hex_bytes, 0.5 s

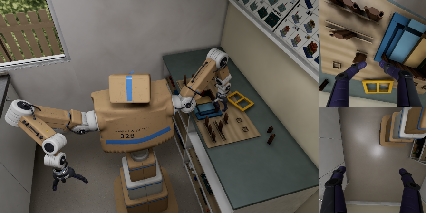R -444 1121 539, 0 100 0, 97 0 26, 126, tips 0 -74 146, 0 74 147. L 421 1253 1175, 11 99 10, -60 -1 80, 30, tips 0 24 146, 0 -23 147. Base. Camera 1390, 0 72 69, 100 1 0

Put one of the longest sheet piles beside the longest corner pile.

8008008008008008000008008008008008008008857357ED89384EC78C21800800800800800800800800800
